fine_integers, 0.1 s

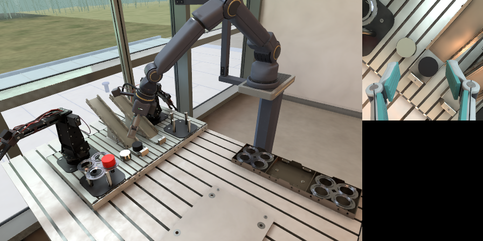R 633 -240 134, 30 -31 -90, -72 -69 0, 62. Camera 1016 365 571, -62 -59 -51, -66 75 -5
63348,-23996,13394,26730,-11388,6018,6214

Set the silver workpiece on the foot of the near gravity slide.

65749,-24193,12994,27988,-9565,5836,6215
